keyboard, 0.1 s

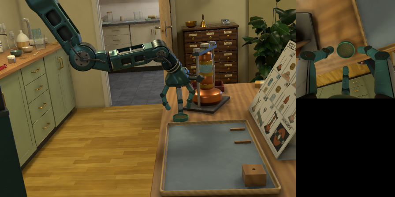R 81 436 1225, 0 100 0, -86 0 -51, 72, tips 0 -44 152, 38 22 152, -38 22 152. Base. Camera 484, -3 30 95, 100 9 0

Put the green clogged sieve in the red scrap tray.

> f4 x21
